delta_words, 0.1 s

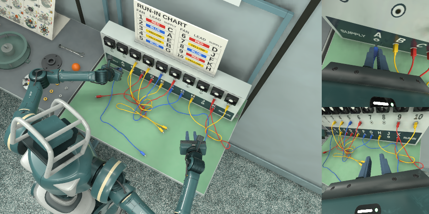R 199 1381 514, 1 53 85, 100 0 -1, 24. L -166 1528 943, 33 71 62, 89 0 -46, 11. Base. Camera 1593, 4 90 43, 100 -4 0

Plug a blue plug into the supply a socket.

R right 0 L right 2 down 6 away 4 tipaway 0 close 11 B500500500
